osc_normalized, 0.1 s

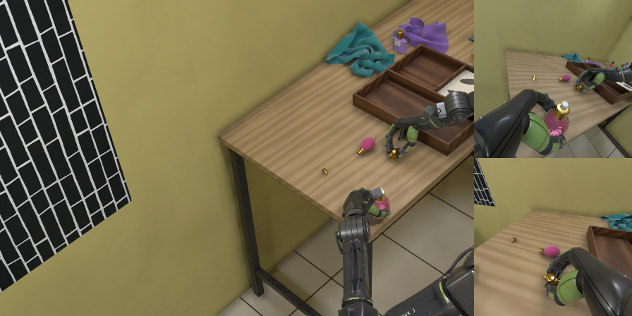R 577 -160 23, 3 54 -84, 100 -5 0, 14, tips 15 33 124, 23 62 125, 5 61 124, -10 43 55, -22 42 50. L 478 33 34, -13 -78 -62, -99 17 0, 49, tips 15 -15 124, 24 -78 125, 6 -80 125, -10 -43 56, -22 -42 51. Base. Camera -341 1044 1484, 59 -42 -69, -66 -74 -12

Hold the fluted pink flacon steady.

[0.001, 0.000, -0.006, 0.000, 0.000, 0.000, 1.00, 0.000, 0.000, 0.000, 0.000, 0.000, 0.000, 0.000, 0.000, 0.000, 0.000, 0.000, 0.000, 0.000, 0.000, 0.000, 0.000, 0.000, 0.000, 0.000, 0.000, 0.000, 0.28, 0.000, 0.000, 0.000, 0.000, 0.000, 0.000, 0.000, 0.000, 0.000, 0.000, 0.000, 0.000, 0.000, 0.000, 0.000, 0.000, 0.000, 0.000]
